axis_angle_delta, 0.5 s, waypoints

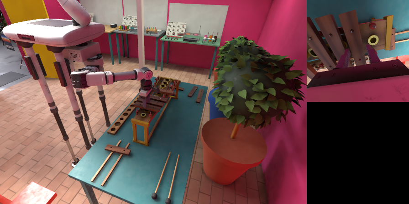R 668 -58 279, 0 0 -100, 0 -100 0, 49. Base. Camera 1027 -891 933, -28 77 -58, 93 36 1

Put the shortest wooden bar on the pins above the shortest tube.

position: -4.4 -8.7 1.2; rotation: -0.28 -0.40 0.87 0.8; gripper: 6.7
base: -0.1 0.1 0.0
